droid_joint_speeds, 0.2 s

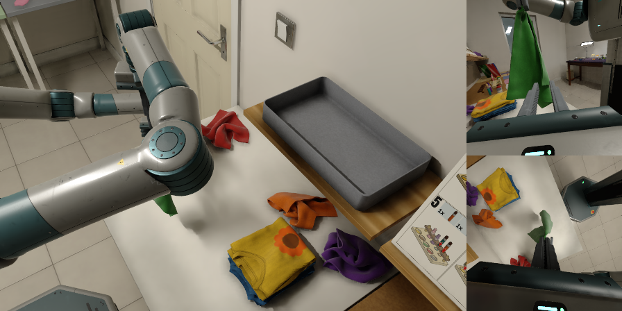R joints 106 22 -85 102 -73 97 -153, 549 -43 421, 0 0 -100, -82 57 0, 2. L joints 46 23 -49 65 134 -93 89, 561 27 213, -51 -86 -3, -86 51 0, 29. Torso joints 782. Base. Camera 300 -798 1115, 37 58 -73, 84 -54 0

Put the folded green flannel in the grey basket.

[0.00, 0.00, 0.00, 0.00, 0.00, 0.00, 0.00, 1.00, 0.01, -0.10, -0.04, 0.00, -0.03, 0.01, 0.03, 0.77, 0.000, 0.000, 0.000, 0.00]
